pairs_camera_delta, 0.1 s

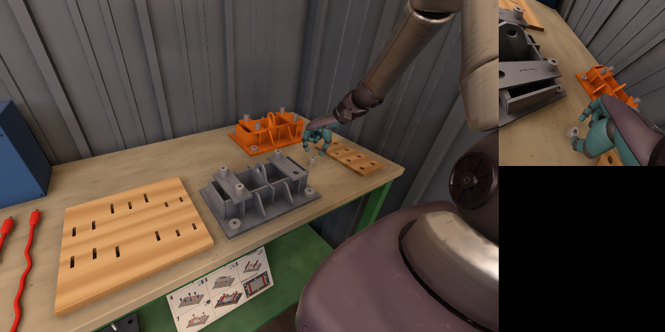R 217 -53 766, 0 82 57, -83 -32 46, 19, tips 15 23 124, 15 70 125, 6 44 74, -10 40 66, -22 39 60. Base. Camera 434, 1 -83 -56

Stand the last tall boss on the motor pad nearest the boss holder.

position x=+0 y=-5 z=+10 rotation rx=-0.7 ry=+0.1 rz=+0.4 grip=+1 thumb thumb_x=+0 thumb_y=+0 thumb_z=+0 index index_x=+0 index_y=+0 index_z=+0 middle middle_x=+0 middle_y=+0 middle_z=+0 little little_x=+0 little_y=+0 little_z=+0 | base forward=+0 left=+0 turn_left=+0.0
